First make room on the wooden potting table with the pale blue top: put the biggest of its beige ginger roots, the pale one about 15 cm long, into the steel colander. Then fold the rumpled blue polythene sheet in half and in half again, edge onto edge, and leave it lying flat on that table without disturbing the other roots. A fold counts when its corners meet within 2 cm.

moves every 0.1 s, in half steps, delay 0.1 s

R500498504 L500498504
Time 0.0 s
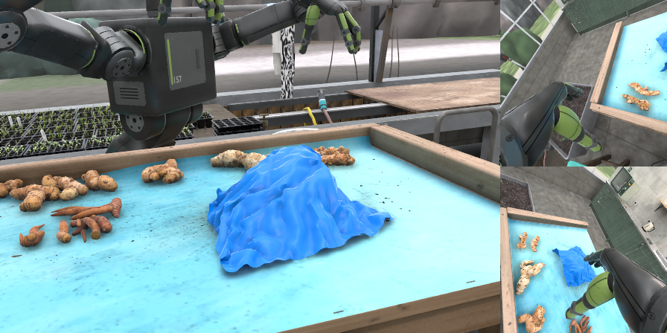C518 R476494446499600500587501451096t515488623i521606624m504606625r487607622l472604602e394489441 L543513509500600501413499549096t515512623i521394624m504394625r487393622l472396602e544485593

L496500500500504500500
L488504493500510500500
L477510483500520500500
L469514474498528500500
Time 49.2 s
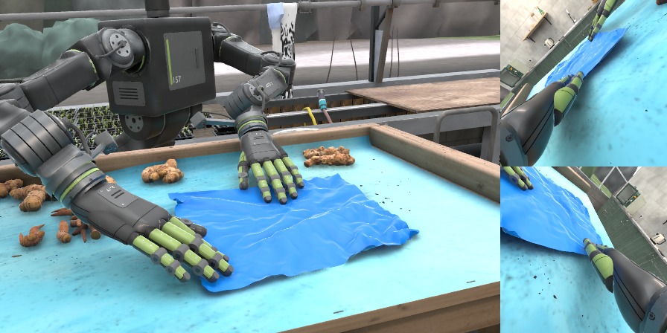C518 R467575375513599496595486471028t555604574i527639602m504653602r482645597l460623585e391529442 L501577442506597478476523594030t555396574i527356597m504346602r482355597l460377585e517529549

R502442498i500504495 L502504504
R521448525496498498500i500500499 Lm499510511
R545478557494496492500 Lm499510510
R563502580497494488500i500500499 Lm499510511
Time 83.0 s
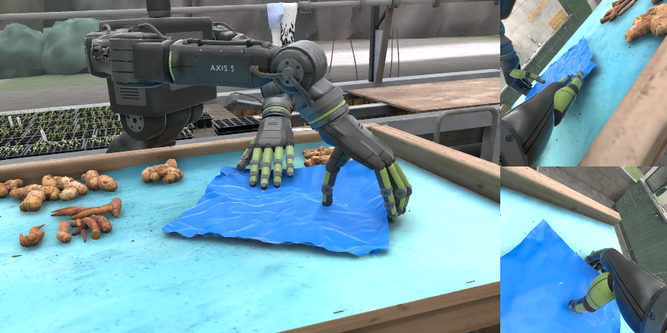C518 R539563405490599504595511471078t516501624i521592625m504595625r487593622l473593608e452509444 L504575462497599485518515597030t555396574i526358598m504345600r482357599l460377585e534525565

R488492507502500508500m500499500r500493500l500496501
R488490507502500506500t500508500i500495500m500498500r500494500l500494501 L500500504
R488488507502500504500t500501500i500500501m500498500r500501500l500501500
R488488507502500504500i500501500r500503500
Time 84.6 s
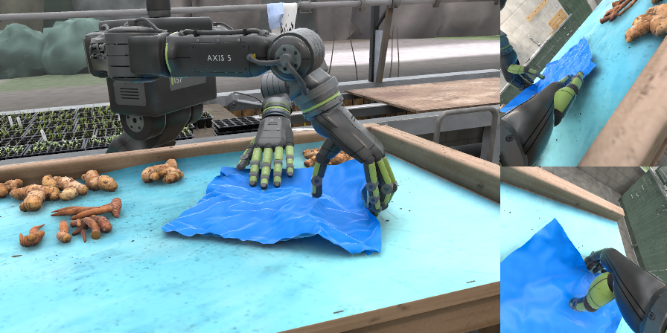C518 R534560407483598506594518471070t515505624i521589625m504590625r487590622l472592608e451507443 L504575462498599485518515597030t555396574i526358598m504345600r482357599l460377585e534525565

R502476502
R502466502t500511500i500488500m500488500r500489500l500489500
R500464504500500502500t500510500i500489500m500489500r500489500l500491499
R496460504i500495500m500495500r500495500l500496500
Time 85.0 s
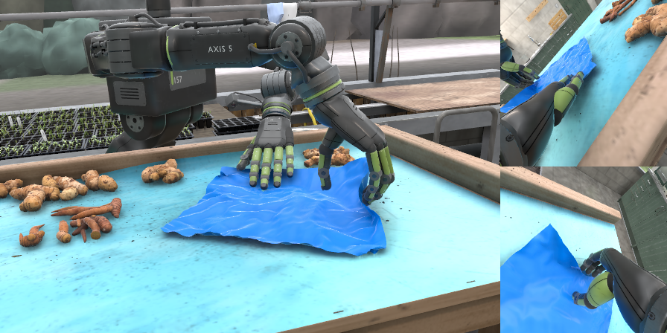C518 R535556407483598506594518471043t515518624i521576625m504576625r487577622l472578609e452505444 L504575462497599485518515597030t555396574i526358598m504345600r482357599l460377585e534525565

R494456506t500502500i500496500m500495500r500495500l500496500
R490454507i500499500m500499500r500496500l500496500
R488454507500500502500t501507498i500494499m500497499r500493500l500493500
R484456507t500503500i500499500m500499500r500500499l501500500
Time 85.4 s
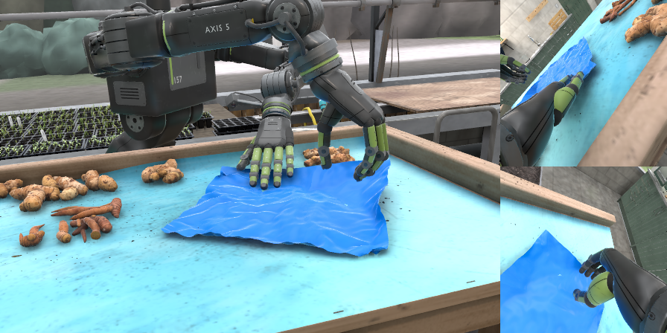C518 R533547407482598506594519471033t515522624i521570625m504570625r487569622l472571609e451502444 L504575462498599485518515597030t555396574i526358598m504345600r482357599l460377585e534525565

R483458509502500502500t501508499i500496499m500498500r500497500l500497500e490476501
R481460509t500498501i500501501m500501501r500503500l500503500
R479462511i500502500m500501500
R479468511
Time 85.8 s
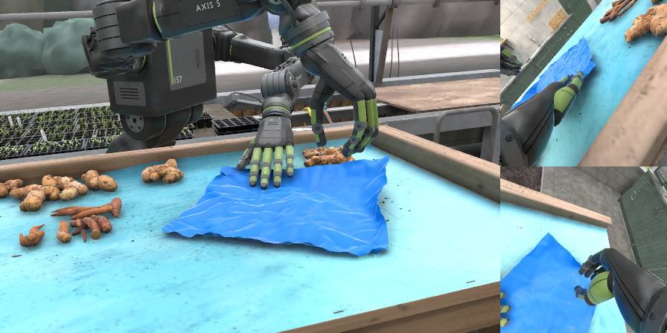C518 R530538408481598506594520471027t515527624i521567625m504569625r487568622l472570609e448497443 L504575462497599485518515597030t555396574i526358598m504345600r482357599l460377585e534525565

R479472509500500502500i500501500
R481476509
R483480509m500499500
R490488505
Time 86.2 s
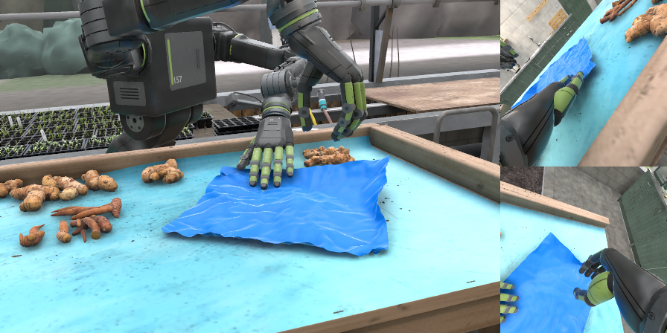C518 R525533409480598506594521471030t515524624i521569625m504570625r487570622l472572609e444494442 L504575462498599485518515597030t555396574i526358598m504345600r482357599l460377585e534525565

hold
hold
hold
hold
R506502504t500494500i500506500m500506500r500506500l500506500
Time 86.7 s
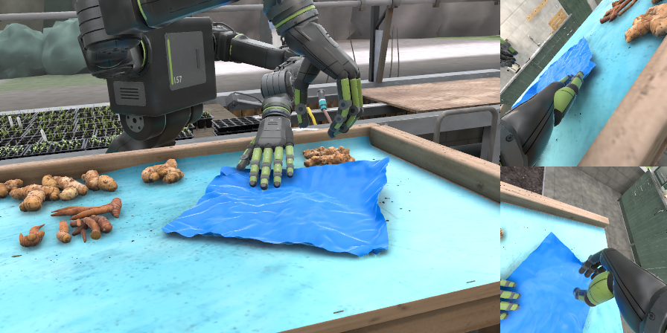C518 R525532410480598507594521472030t515524625i521569625m504569625r487570622l472572609e443494441 L504575462498599485518515597030t555396574i526358598m504345600r482357599l460377585e534525565

R518510505498500496500t500492500i500508500m500508500r500508500l500508500
R538522504496500492500
R554534505497500488500
R566544506495500486500
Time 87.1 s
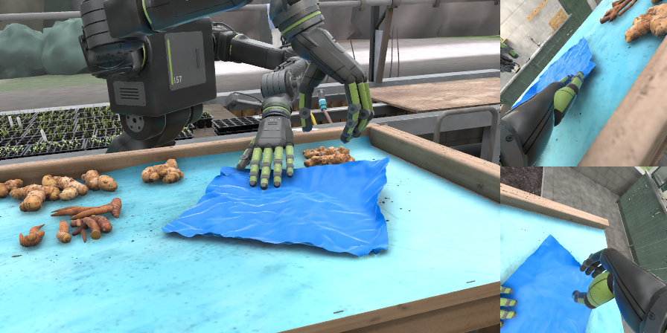C518 R529535410483598506594518471044t515518625i521576625m504576625r487577622l472579609e445495442 L504575462498599486518515597030t555396574i526358598m504345600r482357599l460377585e534525565

R570548506495500486500
R556550505495500488500
R536550504496500492500
R516552503
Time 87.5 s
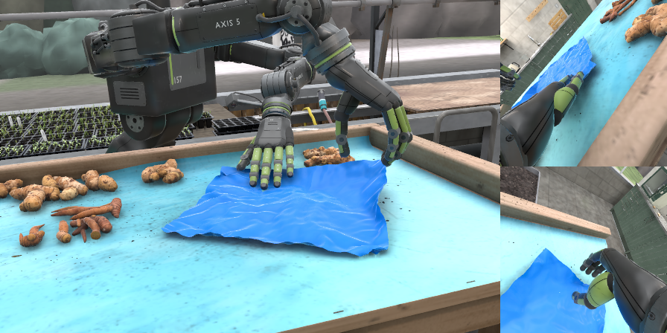C518 R543546411492600503595508471045t515517625i521577625m504577625r487578622l472580609e454502445 L504575462497599485518515597030t555396574i526358598m504345600r482357599l460377585e534525565

R504554504500500500500e514522503
R498548502
R498538502
R494532504500500502500
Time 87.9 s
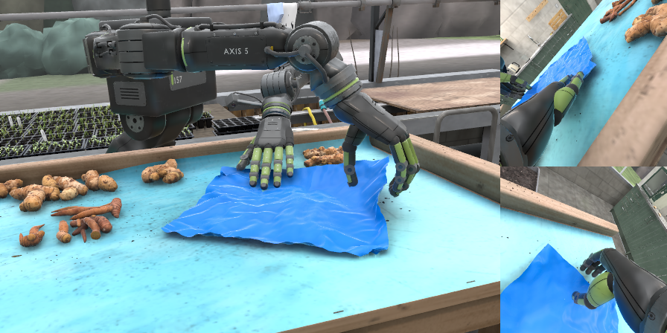C518 R546557411493600503596507471045t515517625i521577625m504577625r487578622l472580609e456507445 L504575462498599485518515597030t555396574i526358598m504345600r482357599l460377585e534525565

R492524508500500504500
R483512509502500508500
R475500513503500512500
R473492512505500514500
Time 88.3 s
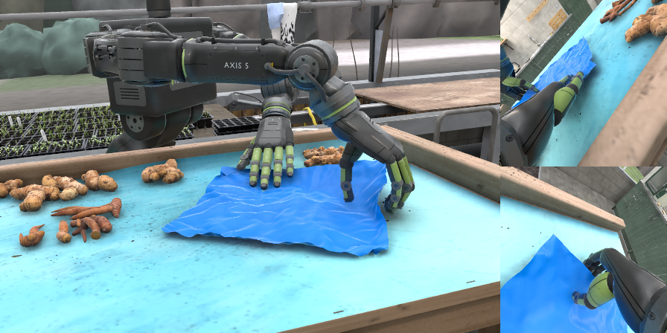C518 R544563411490599503595511471045t515517625i521577625m504577625r487578622l472580609e455509445 L504575462497599485518515597030t555396574i526358598m504345600r482357599l460377585e534525565

R473490512505500512500
R475490513503500510500
R479492509503500510500
R488494505
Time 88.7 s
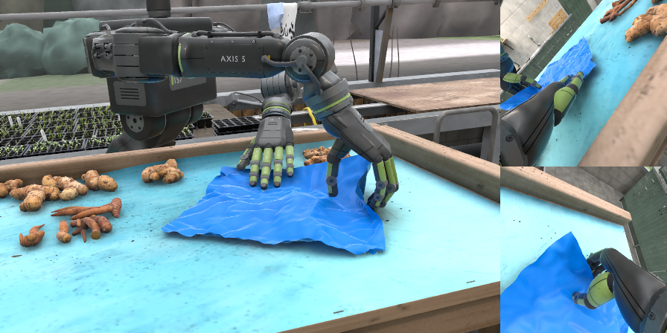C518 R538562413481598506594520472045t515517625i521577625m504577625r487578622l472580609e453507444 L504575462498599485518515597030t555396574i526358598m504345600r482357599l460377585e534525565

hold
R498496504
hold
hold
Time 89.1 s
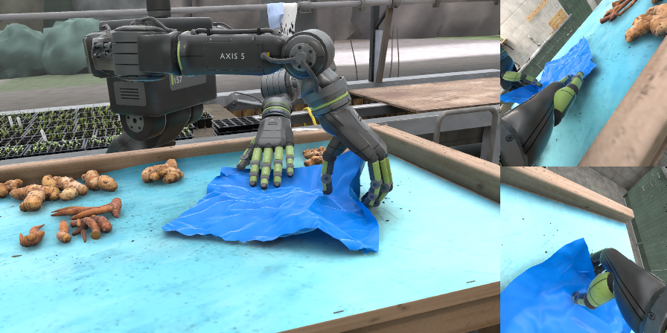C518 R536562414478597507593523472045t515517625i521577625m504577625r487578622l472580609e453507444 L504575462498599485518515597030t555396574i526358598m504345600r482357599l460377585e534525565

hold
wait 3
Rr500513500l503502501
Rr500519500l502509499
Rl501511498
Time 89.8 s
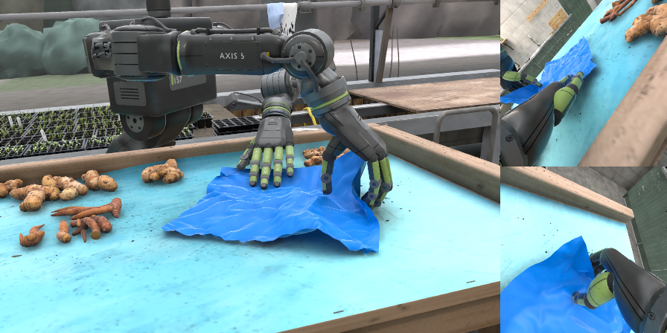C518 R536562414478597507593523472046t515517624i521577625m504577625r487586622l474582610e453507444 L504575462498599485518515597030t555396574i526358598m504345600r482357599l460377585e534525565

Rl499511497
Rl499508498
Rl499506498
Rl499506498
hold
